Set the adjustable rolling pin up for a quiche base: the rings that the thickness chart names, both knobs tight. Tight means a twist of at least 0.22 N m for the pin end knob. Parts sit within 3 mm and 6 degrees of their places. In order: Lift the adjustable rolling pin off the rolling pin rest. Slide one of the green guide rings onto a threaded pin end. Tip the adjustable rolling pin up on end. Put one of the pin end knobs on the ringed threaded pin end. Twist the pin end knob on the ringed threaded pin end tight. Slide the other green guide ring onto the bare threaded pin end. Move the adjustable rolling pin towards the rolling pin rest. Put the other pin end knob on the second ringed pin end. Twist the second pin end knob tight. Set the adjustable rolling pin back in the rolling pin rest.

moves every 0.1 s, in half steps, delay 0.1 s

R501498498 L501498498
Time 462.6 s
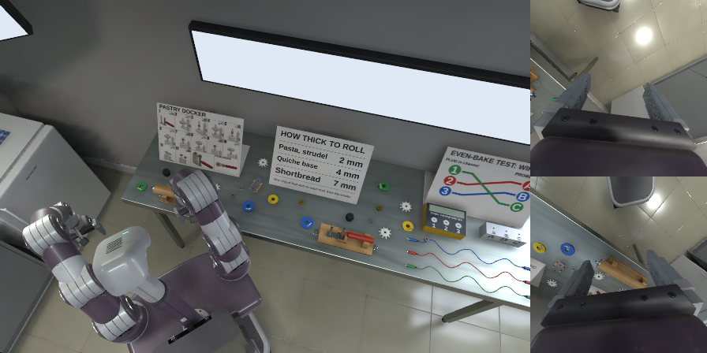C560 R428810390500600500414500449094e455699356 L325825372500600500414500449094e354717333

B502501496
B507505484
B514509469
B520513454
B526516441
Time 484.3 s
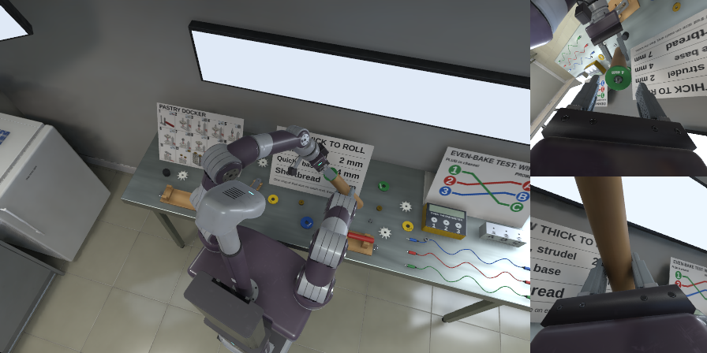C560 R577807417537478590578454457044e556752367 L552770414552586500460525588066e469698376

B505495493
B514488480
B525479465
B534470453
B541463443
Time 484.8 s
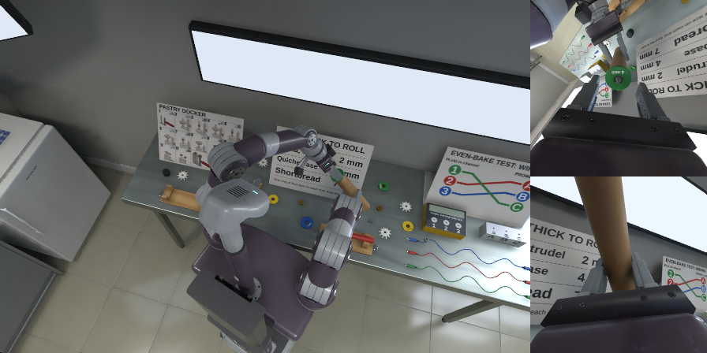C560 R586807414542477588575454453044e565752366 L561769412552585497464525590066e478698379

B545458435
B547455431
B547455432
B545458435
B540463442
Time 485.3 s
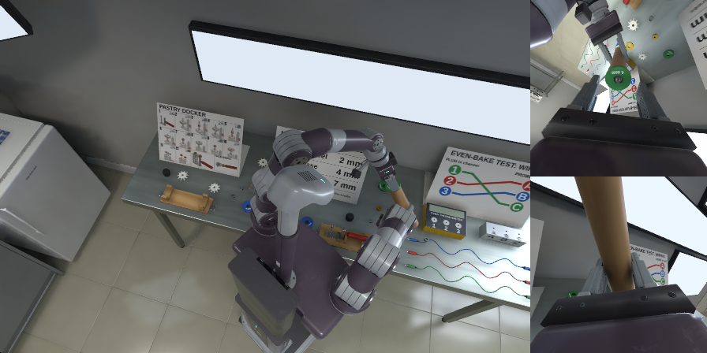C560 R636807397561478576563454437044e602752354 L612770400549586485486525596066e520698386

B533470453
B524478466
B514488480
hold
hold
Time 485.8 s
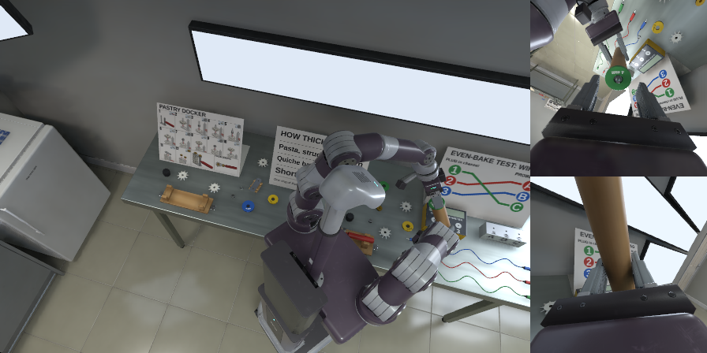C560 R665808378571478566553455428044e624752342 L642770385546586478500524597066e548698386

hold
hold
hold
hold
hold
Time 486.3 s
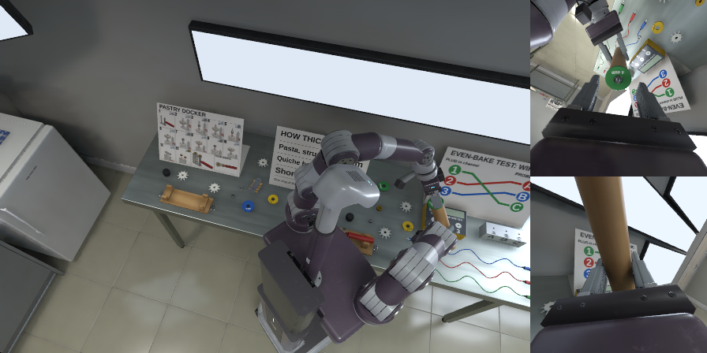C560 R664807378572478566552454428044e625752342 L641770385547586478500525597066e549698386

hold
hold
hold
L481490508500496500500
L462486517497490501495
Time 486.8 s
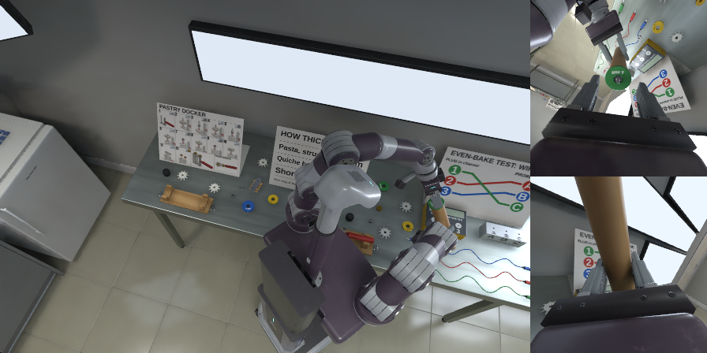C560 R664807378571478566552454428044e625752342 L641770385547586478500525597066e549698386

L432508532492476502500
L410542541487462506491
L403574545485454510500
L412594543485450514500e482498499
L422606540485446521500
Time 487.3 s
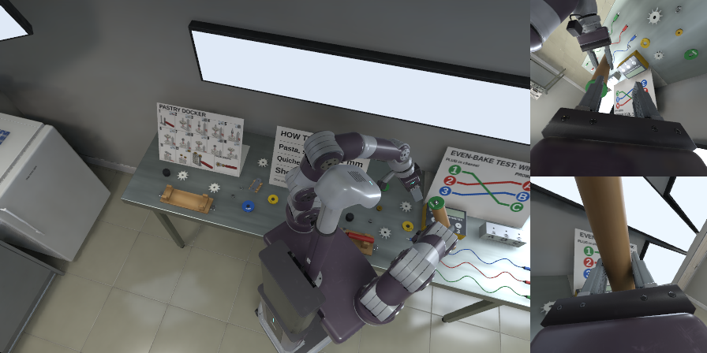C560 R664807378571478566552454428044e625752342 L626774392549585482480531593052e536697384

L428612538487442529500
L428616534488440535500
L428618531492438540503
L430620531495438544500
L438620530496438542500
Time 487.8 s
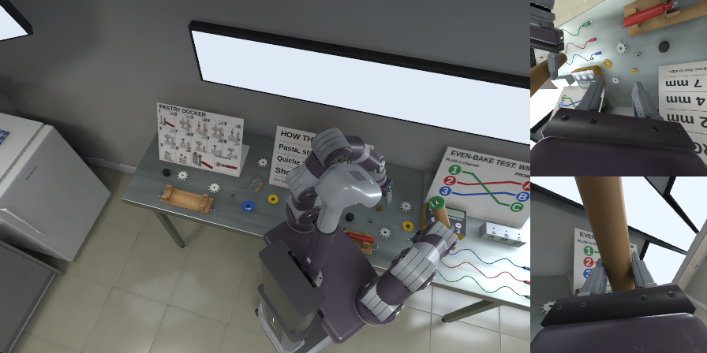C560 R664807378572478566552454428044e625752342 L605805403532594493427529562052e545698389

L446622528498440538500
L452624522501442533503
L457626516502448524503
L462626512502454515496
L473610507503466507500
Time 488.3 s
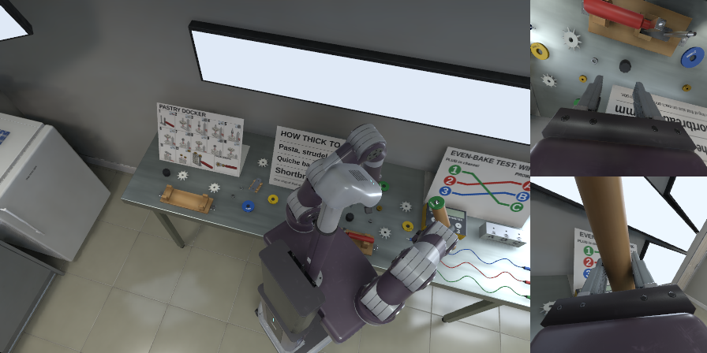C560 R664807378572478566552454428044e625752342 L593834409504600499402504520055e574713402

L483590501502480501500
L490562497501492498500
L494538494
L498518496
hold
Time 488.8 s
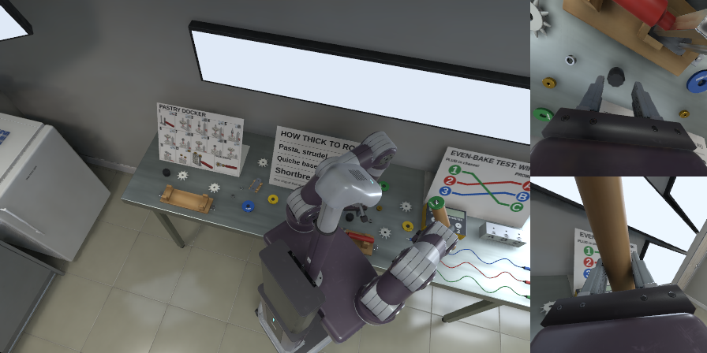C560 R664807378572478566552454428044e625752342 L588858410499600500400499498051e587731409

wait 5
L500498500
hold
L500500500
hold
hold
